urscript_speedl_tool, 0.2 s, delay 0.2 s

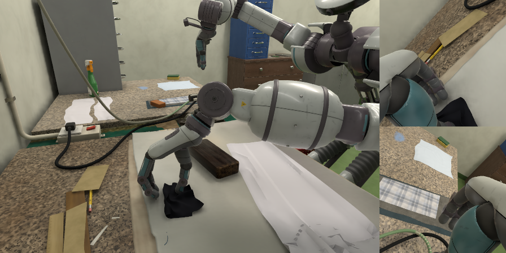R 56 169 1208, 1 100 -1, -7 1 100, 52, tips 22 21 153, 30 94 154, 6 94 154. L -63 380 525, -3 99 -16, 99 5 14, 40, tips 22 -28 153, 30 -88 154, 6 -88 154. Camera 402, -1 37 93, 100 2 0

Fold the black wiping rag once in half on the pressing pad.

speedl(in_tool([0.000, 0.003, 0.000, 0.00, 0.00, 0.00]), a=5) # right
rq_move(142) # right
set_thumb([0.000, 0.000, 0.000]) # right
set_index([0.000, 0.000, 0.000]) # right
set_middle([0.000, 0.000, 0.000]) # right
speedl(in_tool([0.006, 0.018, -0.017, 0.50, 0.21, 0.13]), a=5) # left
rq_move(206) # left
set_thumb([-0.005, -0.032, 0.000]) # left
set_index([0.000, 0.034, 0.000]) # left
set_middle([0.000, 0.034, 0.000]) # left
